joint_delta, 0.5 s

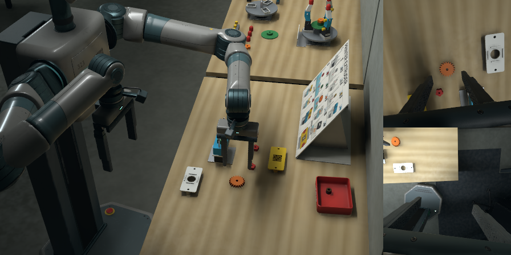R joints 115 63 -83 131 -62 104 -108, 396 -300 363, 0 0 -100, 0 -100 0, 128. L joints 79 18 -85 90 80 -92 -8, 614 40 93, 0 0 -100, -98 -19 0, 72. Torso joints 760. Base. Camera 1057 -1228 1333, -34 70 -63, 92 40 -5

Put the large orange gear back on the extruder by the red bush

R500500500500500500500500 L462498474483461544492500 B500500500
